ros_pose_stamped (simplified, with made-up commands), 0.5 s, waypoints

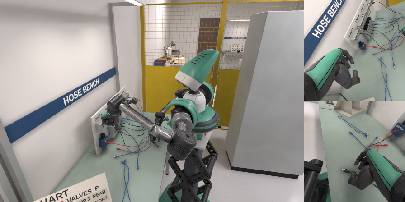R 252 65 38, -35 14 -92, 37 93 0, 10, tips 18 29 106, 17 65 108, 7 44 74, -10 41 66, -21 39 59. L 292 475 388, 0 -1 -100, -91 42 0, 10, tips 17 -29 106, 18 -65 108, 6 -44 74, -10 -40 66, -21 -39 59. Base. Camera -275 1049 886, 46 -79 -40, -87 -50 -1
right_pose: {position: {x: 0.2518, y: 0.0651, z: 0.0383}, orientation: {x: -0.188, y: -0.963, z: -0.035, w: 0.191}}
right_gripper: {position: 0.0102}
right_thumb: {thumb_x: 0.0175, thumb_y: 0.0292, thumb_z: 0.1065}
right_index: {index_x: 0.0175, index_y: 0.0652, index_z: 0.1076}
right_middle: {middle_x: 0.0066, middle_y: 0.0438, middle_z: 0.0739}
right_ring: {ring_x: -0.0101, ring_y: 0.0406, ring_z: 0.0663}
right_little: {little_x: -0.0210, little_y: 0.0393, little_z: 0.0592}
left_pose: {position: {x: 0.2919, y: 0.4752, z: 0.3880}, orientation: {x: 0.538, y: -0.843, z: 0.002, w: 0.002}}
left_gripper: {position: 0.0104}
left_thumb: {thumb_x: 0.0172, thumb_y: -0.0293, thumb_z: 0.1061}
left_index: {index_x: 0.0178, index_y: -0.0655, index_z: 0.1075}
left_middle: {middle_x: 0.0058, middle_y: -0.0438, middle_z: 0.0744}
left_ring: {ring_x: -0.0097, ring_y: -0.0403, ring_z: 0.0662}
left_little: {little_x: -0.0213, little_y: -0.0389, little_z: 0.0593}
base: {forward: 0.0000, left: 0.0000, turn_left: 0.000}

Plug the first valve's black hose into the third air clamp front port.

right_pose: {position: {x: 0.2537, y: 0.0637, z: 0.0331}, orientation: {x: -0.189, y: -0.963, z: -0.036, w: 0.188}}
right_gripper: {position: 0.0107}
right_thumb: {thumb_x: 0.0169, thumb_y: 0.0290, thumb_z: 0.1066}
right_index: {index_x: 0.0174, index_y: 0.0650, index_z: 0.1075}
right_middle: {middle_x: 0.0066, middle_y: 0.0439, middle_z: 0.0735}
right_ring: {ring_x: -0.0101, ring_y: 0.0406, ring_z: 0.0664}
right_little: {little_x: -0.0214, little_y: 0.0393, little_z: 0.0584}
left_pose: {position: {x: 0.2912, y: 0.4787, z: 0.3864}, orientation: {x: 0.537, y: -0.844, z: -0.001, w: 0.001}}
left_thumb: {thumb_x: 0.0174, thumb_y: -0.0285, thumb_z: 0.1061}
left_index: {index_x: 0.0176, index_y: -0.0656, index_z: 0.1074}
left_middle: {middle_x: 0.0057, middle_y: -0.0440, middle_z: 0.0745}
left_ring: {ring_x: -0.0097, ring_y: -0.0402, ring_z: 0.0659}
left_little: {little_x: -0.0211, little_y: -0.0388, little_z: 0.0590}
base: {forward: 0.0001, left: 0.0000, turn_left: 0.000}
